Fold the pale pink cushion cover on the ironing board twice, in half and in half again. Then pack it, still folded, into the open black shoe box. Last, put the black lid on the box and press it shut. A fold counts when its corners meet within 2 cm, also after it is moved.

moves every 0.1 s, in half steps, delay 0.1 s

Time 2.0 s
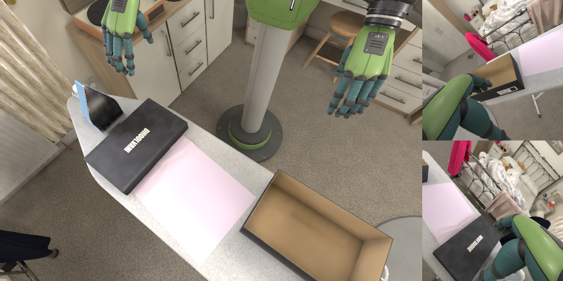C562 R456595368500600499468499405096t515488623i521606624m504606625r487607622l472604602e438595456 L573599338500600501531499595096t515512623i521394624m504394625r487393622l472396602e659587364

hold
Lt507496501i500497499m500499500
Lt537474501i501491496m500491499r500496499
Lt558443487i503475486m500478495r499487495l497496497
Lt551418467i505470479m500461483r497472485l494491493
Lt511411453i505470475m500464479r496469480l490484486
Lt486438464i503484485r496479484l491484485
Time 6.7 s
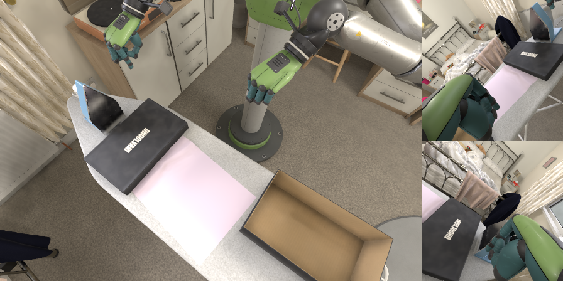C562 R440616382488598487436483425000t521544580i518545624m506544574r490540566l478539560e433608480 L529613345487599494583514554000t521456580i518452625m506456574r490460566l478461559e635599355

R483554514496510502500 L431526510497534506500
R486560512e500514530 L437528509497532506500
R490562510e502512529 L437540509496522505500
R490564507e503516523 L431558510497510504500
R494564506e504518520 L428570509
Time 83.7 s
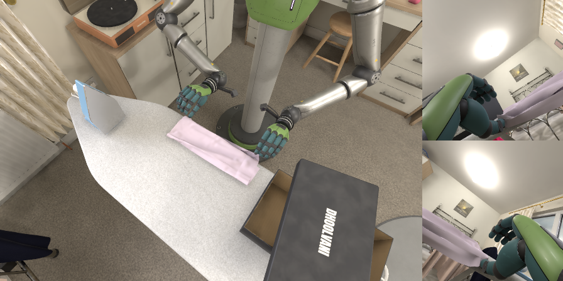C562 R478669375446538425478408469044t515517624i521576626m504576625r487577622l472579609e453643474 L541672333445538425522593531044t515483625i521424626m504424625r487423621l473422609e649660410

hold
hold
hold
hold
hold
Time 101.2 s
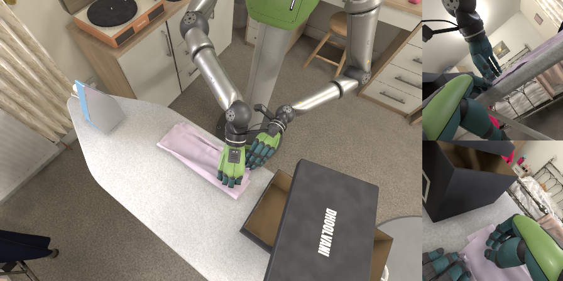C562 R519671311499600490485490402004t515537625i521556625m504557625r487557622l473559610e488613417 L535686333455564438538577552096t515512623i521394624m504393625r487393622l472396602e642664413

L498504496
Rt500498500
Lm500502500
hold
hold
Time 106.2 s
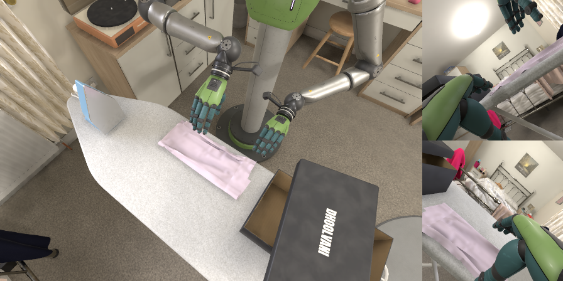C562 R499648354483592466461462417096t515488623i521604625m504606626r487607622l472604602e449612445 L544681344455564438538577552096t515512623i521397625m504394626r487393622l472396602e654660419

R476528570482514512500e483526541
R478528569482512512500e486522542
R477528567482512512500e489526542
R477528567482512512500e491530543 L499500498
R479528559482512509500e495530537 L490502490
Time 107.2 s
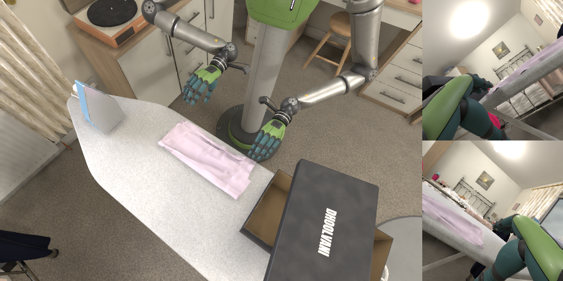C562 R489664384458571443458429443096t515488623i521604625m504606626r487607622l472604602e446628464 L539682338455564438538577552096t515512623i521397625m504394626r487393622l472396602e648662415

R506544506492500507500 L480504475
R505538504494500506500 L482502480
R502522504 L488500491
R501508502 L495500496
hold
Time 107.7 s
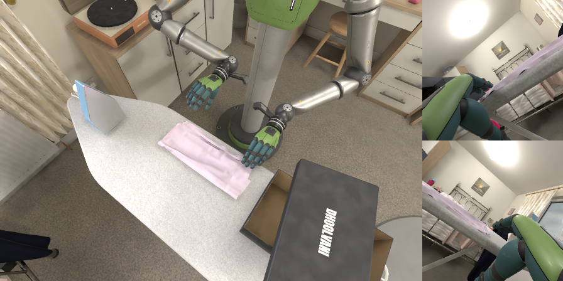C562 R490675385454564438462423448096t515488623i521604625m504606626r487607622l472604602e450634465 L534683333455564438538577552096t515512623i521397625m504394626r487393622l472396602e642663411

hold
hold
hold
hold
hold
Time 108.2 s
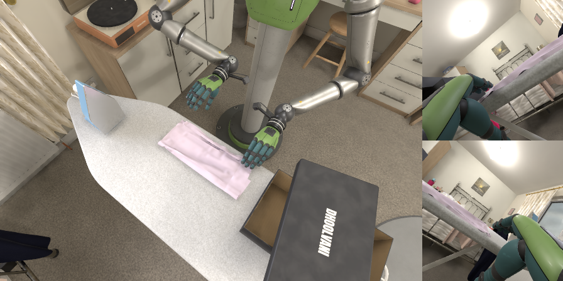C562 R490675385454564439462424448096t515488623i521604625m504606626r487607622l472604602e450634465 L534683333455564438538577552096t515512623i521397625m504394626r487393622l472396602e642663411

hold
hold
hold
hold
hold
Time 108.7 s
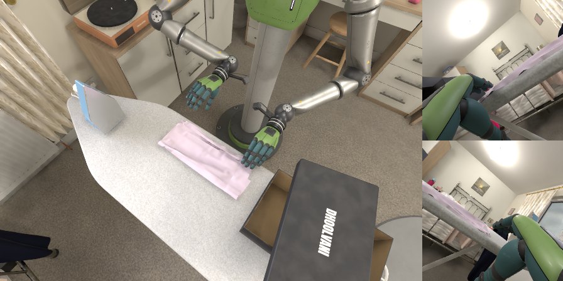C562 R490675385454564439462424448096t515488623i521604625m504606626r487607622l472604602e450634465 L534683333455564438538577552096t515512623i521397625m504394626r487393622l472396602e642663411

hold
hold
hold
hold
hold
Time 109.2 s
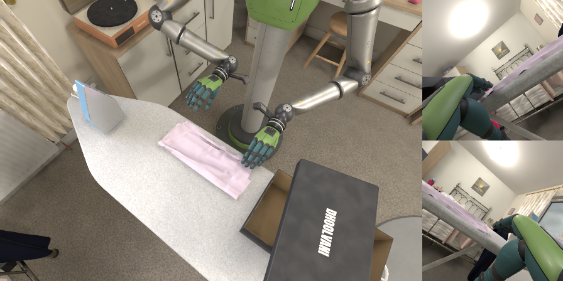C562 R490675385454564439462424448096t515488623i521604625m504606626r487607622l472604602e450634465 L534683333455564438538577552096t515512623i521397625m504394626r487393622l472396602e642663411

hold
hold
hold
hold
hold
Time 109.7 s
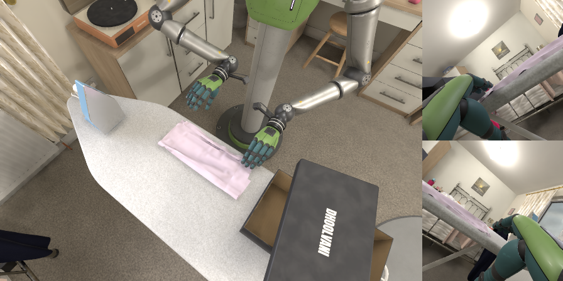C562 R490675385454564439462424448096t515488623i521604625m504606626r487607622l472604602e450634465 L534683333455564438538577552096t515512623i521397625m504394626r487393622l472396602e642663411

hold
hold
hold
hold
hold
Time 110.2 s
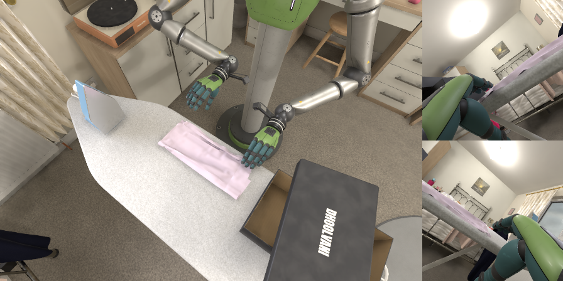C562 R490675385454564439462424448096t515488623i521604625m504606626r487607622l472604602e450634465 L534683333455564438538577552096t515512623i521397625m504394626r487393622l472396602e642663411

hold
hold
hold
hold
hold
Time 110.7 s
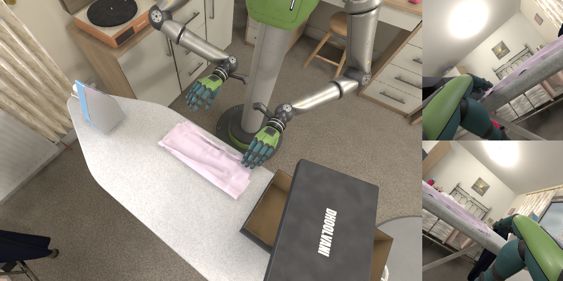C562 R490675385454564439462424448096t515488623i521604625m504606626r487607622l472604602e450634465 L534683333455564438538577552096t515512623i521397625m504394626r487393622l472396602e642663411

hold
hold
hold
hold
hold
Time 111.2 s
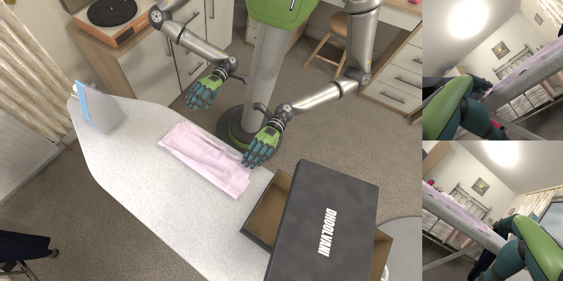C562 R490675385454564439462424448096t515488623i521604625m504606626r487607622l472604602e450634465 L534683333455564438538577552096t515512623i521397625m504394626r487393622l472396602e642663411

hold
hold
hold
hold
hold
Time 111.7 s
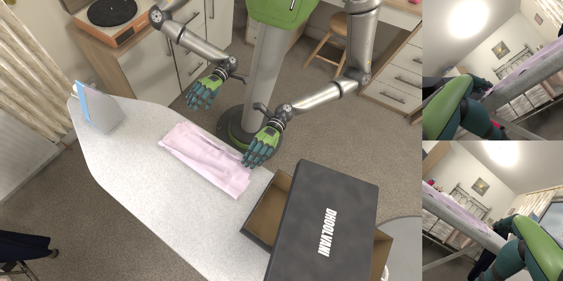C562 R490675385454564439462424448096t515488623i521604625m504606626r487607622l472604602e450634465 L534683333455564438538577552096t515512623i521397625m504394626r487393622l472396602e642663411

hold
hold
hold
hold
hold
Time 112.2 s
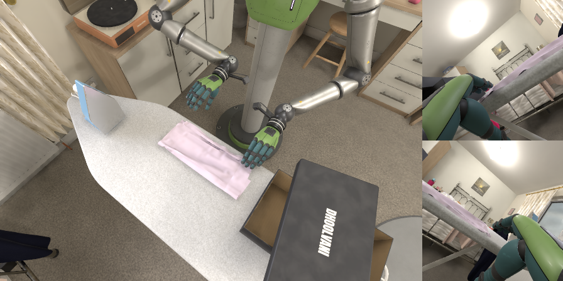C562 R490675385454564439462424448096t515488623i521604625m504606626r487607622l472604602e450634465 L534683333455564438538577552096t515512623i521397625m504394626r487393622l472396602e642663411

hold
hold
hold
hold
hold
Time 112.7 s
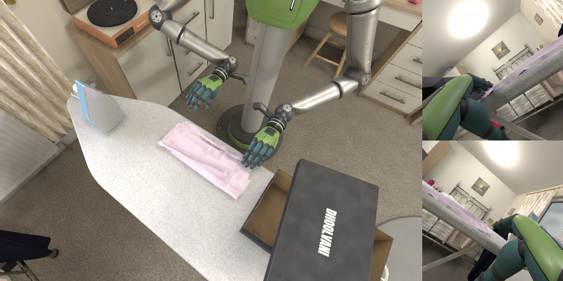C562 R490675385454564439462424448096t515488623i521604625m504606626r487607622l472604602e450634465 L534683333455564438538577552096t515512623i521397625m504394626r487393622l472396602e642663411

hold
hold
hold
hold
hold
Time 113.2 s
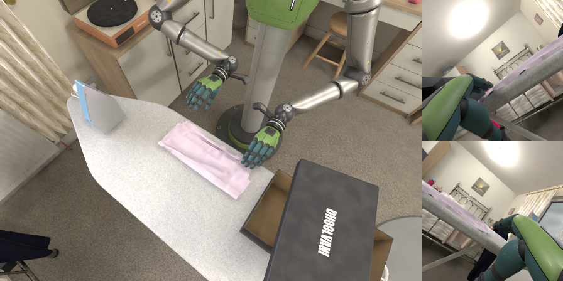C562 R490675385454564439462424448096t515488623i521604625m504606626r487607622l472604602e450634465 L534683333455564438538577552096t515512623i521397625m504394626r487393622l472396602e642663411

hold
hold
hold
hold
hold
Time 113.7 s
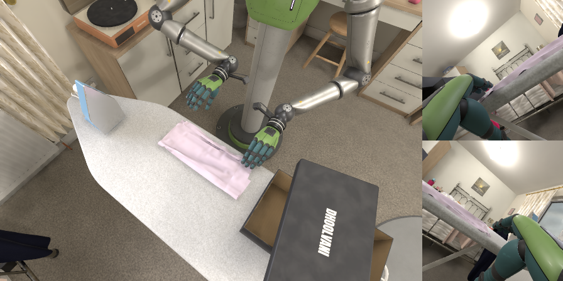C562 R490675385454564439462424448096t515488623i521604625m504606626r487607622l472604602e450634465 L534683333455564438538577552096t515512623i521397625m504394626r487393622l472396602e642663411

hold
hold
hold
hold
hold
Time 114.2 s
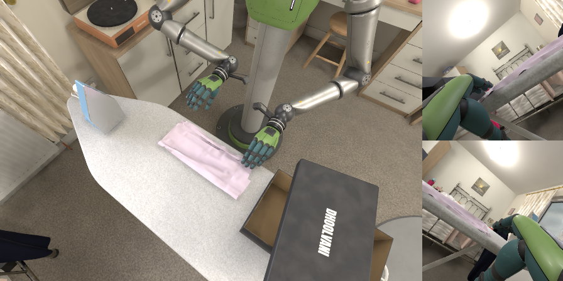C562 R490675385454564439462424448096t515488623i521604625m504606626r487607622l472604602e450634465 L534683333455564438538577552096t515512623i521397625m504394626r487393622l472396602e642663411

hold
hold
hold
hold
hold
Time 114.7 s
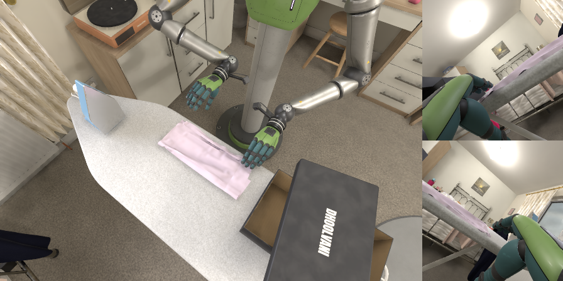C562 R490675385454564439462424448096t515488623i521604625m504606626r487607622l472604602e450634465 L534683333455564438538577552096t515512623i521397625m504394626r487393622l472396602e642663411

hold
hold
hold
hold
hold
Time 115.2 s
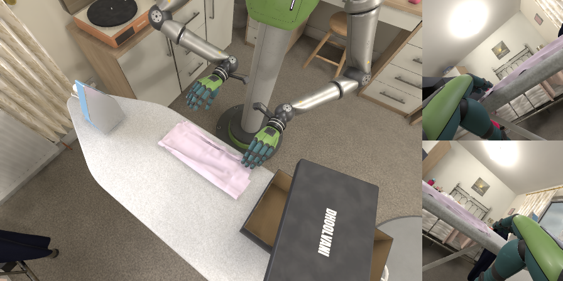C562 R490675385454564439462424448096t515488623i521604625m504606626r487607622l472604602e450634465 L534683333455564438538577552096t515512623i521397625m504394626r487393622l472396602e642663411

hold
hold
hold
hold
hold
